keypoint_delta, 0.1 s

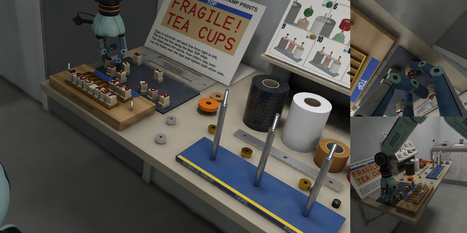R -144 552 1091, -1 100 0, 55 0 83, 26, tips 0 28 102, 16 7 147, -16 8 147. Base. Camera 589, 6 56 83, 99 -11 0

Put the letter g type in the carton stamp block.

R500500500508500512492500488t500500500i491498497m510499496
